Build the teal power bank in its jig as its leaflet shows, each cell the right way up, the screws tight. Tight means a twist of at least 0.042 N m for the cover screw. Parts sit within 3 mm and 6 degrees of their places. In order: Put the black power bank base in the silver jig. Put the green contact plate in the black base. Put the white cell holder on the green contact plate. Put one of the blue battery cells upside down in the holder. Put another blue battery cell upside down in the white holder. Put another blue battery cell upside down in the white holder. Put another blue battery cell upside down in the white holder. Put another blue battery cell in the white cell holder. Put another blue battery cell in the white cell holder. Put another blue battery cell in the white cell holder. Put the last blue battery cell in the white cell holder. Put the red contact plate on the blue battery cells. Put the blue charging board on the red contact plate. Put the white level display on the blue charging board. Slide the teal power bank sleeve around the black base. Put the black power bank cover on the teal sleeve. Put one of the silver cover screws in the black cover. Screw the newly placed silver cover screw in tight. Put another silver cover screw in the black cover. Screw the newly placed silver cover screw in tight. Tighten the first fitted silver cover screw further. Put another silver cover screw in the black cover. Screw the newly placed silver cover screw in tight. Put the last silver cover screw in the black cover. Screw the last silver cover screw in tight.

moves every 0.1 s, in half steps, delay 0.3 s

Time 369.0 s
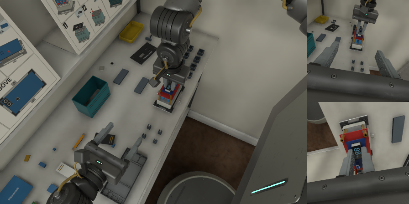C559 R519662361504599510411500546017e544563398 L484639307547520586588500452082e441600190

hold
hold
R500500500500500500515
R500500500500500500511
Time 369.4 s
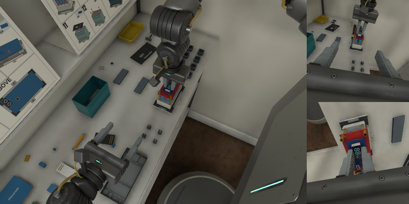C559 R519662361504599509411500546017e544563399 L484639308547520586588500452082e441600190

hold
hold
hold
hold
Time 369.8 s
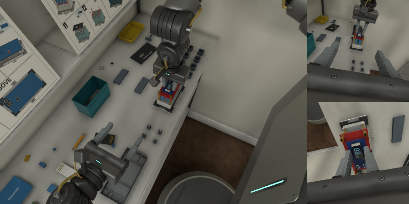C559 R519662361504599509411500546032e544563399 L484639308547520586588500452082e441600190

R500492500500500500503 L494504502
R501482504500500500510 L487510506
R499476513498500501500 L476518511
R497474526493502504510 L467526516500500500505
R492482544484504509500 L454536520
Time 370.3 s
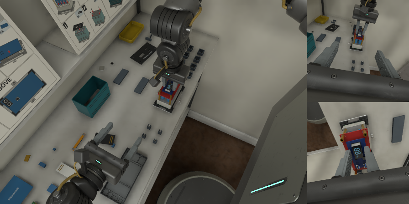C559 R519661361504599509411500546028e544563399 L483639308547520586588500452082e441600190

R486494560475506514509 L444542522498502501500
R483506571471506517500 L441542525498502501497
R483512578471506517509 L443540525
R480510576471506517500 L446540522
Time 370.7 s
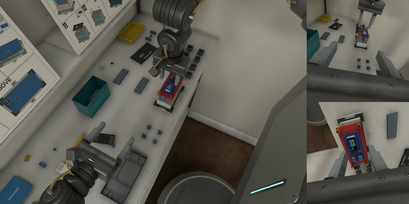C559 R518656366502600504412500547048e553559404 L476644310547520586588500452087e440602193

R478508575471506517509 L443538520
R478508575472506518500 L442540521499500502500
R478510575474506518506 L445540524
R477516578475506515500 L447536532
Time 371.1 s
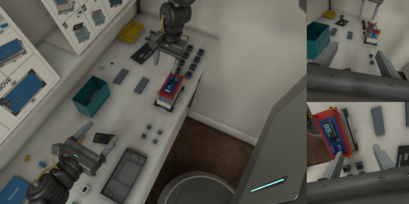C559 R514658382490598483414500551066e573564413 L465653315548521585587499451084e440605200

R474524576481506512500 L448530538500500500505
R472536570488508510500 L450526542
R469546565493508506500 L450526544
R468550561497508503500 L451524547498498501497
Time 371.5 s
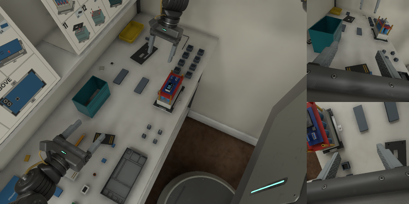C559 R509660398478591465416500554081e581570415 L453661321548522585587500450084e441608210

R467552557499508502504 L452522551
R466548549499508502500 L467518553
R468542540 L484514554
R474530524500502500497 L506508559
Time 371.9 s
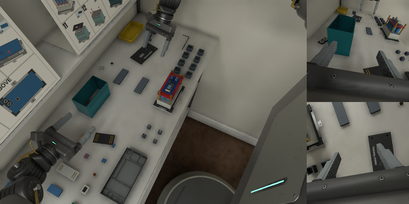C559 R503669412472587460419500558081e573577412 L442666330549522585587500450089e443612224

R481518512 L523504560
R488508503 L537504562
L539506562
L536506558500500500500
